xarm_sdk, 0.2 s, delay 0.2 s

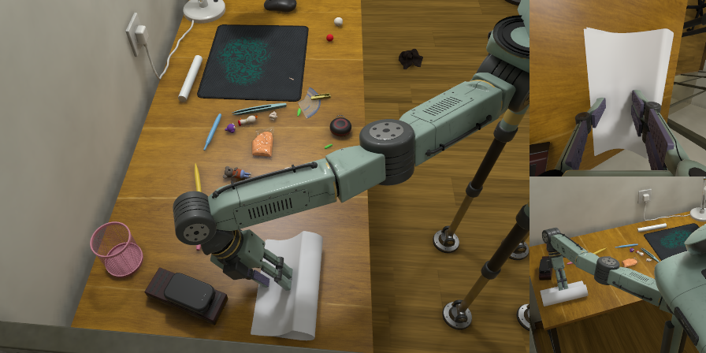R 698 400 30, -50 1 -87, -87 2 50, 45. Camera 615 789 888, 12 -60 -79, -99 -11 -7
arm.set_servo_cartesian([698.1, 400.3, 30.4, 150.0, -0.1, -91.6])
arm.set_gripper_position(316)

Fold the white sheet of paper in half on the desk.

arm.set_servo_cartesian([685.9, 399.7, 34.9, 148.0, 0.3, -91.6])
arm.set_gripper_position(492)
